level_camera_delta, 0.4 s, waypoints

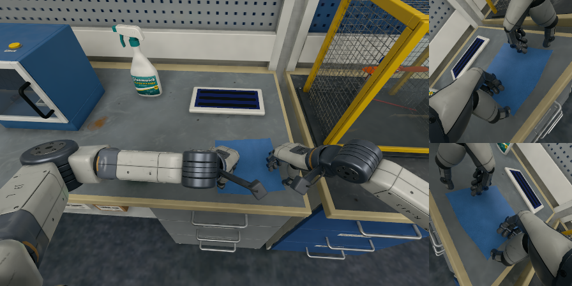R 182 473 264, 0 100 0, -49 0 87, 36, tips 15 22 124, 21 73 125, 4 73 125, -12 73 122, -27 75 109. L 32 470 253, 0 100 0, -42 0 -91, 36, tips 15 -21 124, 21 -72 125, 4 -72 125, -12 -73 122, -27 -75 109. Camera 1337, 0 78 62, 100 0 0

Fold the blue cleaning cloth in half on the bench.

R500509501500500500501t500500500i500499500m500500500r500500500l500500500 L499511502500500500499t500499500i500500500m500500500r500500500l500500500
